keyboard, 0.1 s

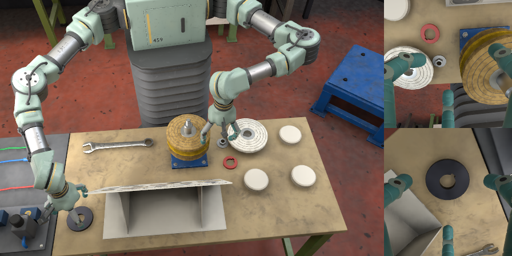R -386 1054 442, 0 100 0, -57 0 82, 106, tips 0 -61 147, 53 30 147, -53 30 147. L 101 949 683, 0 100 0, -85 0 -52, 85, tips 0 67 148, 36 -21 146, -36 -21 146. Base. Camera 1936, 0 80 59, 100 0 0

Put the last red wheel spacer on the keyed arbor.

L> d7 f14 s2 q3 x5 thumb 0 -4 0
